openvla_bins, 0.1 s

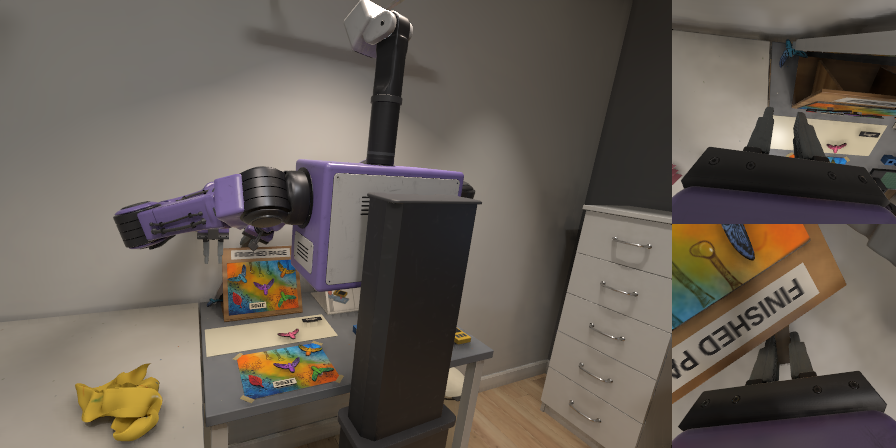R -326 67 1191, -61 43 66, -79 -42 -45, 19. L -404 115 1072, -8 98 20, 94 1 33, 30. Base. Camera 560, 8 -98 -21

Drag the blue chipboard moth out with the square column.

128 128 128 128 128 128 1 128 128 128 128 128 128 82 128 128 128
